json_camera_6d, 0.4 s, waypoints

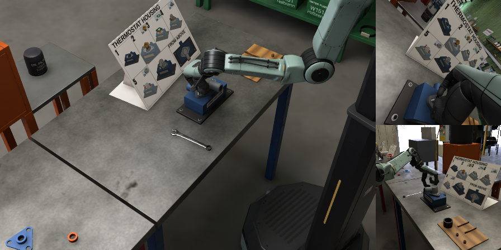R 41 -134 1759, 20 56 80, -62 -56 55, 0, tips 23 41 129, 24 68 131, 8 53 81, -13 49 73. Camera 1276, -1 -69 -72
{"arm": {"position": [0.041, -0.134, 1.759], "rotation": [-0.762, 0.606, -0.230, -0.615, -0.564, 0.550], "gripper": 0.000, "thumb": [0.023, 0.041, 0.129], "index": [0.024, 0.068, 0.131], "middle": [0.008, 0.053, 0.081], "ring": [-0.013, 0.049, 0.073]}}

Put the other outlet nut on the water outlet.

{"arm": {"position": [0.043, -0.132, 1.763], "rotation": [-0.762, 0.606, -0.229, -0.615, -0.565, 0.550], "gripper": 0.000, "thumb": [0.023, 0.044, 0.128], "index": [0.025, 0.065, 0.130], "middle": [0.008, 0.053, 0.081], "ring": [-0.013, 0.050, 0.072]}}
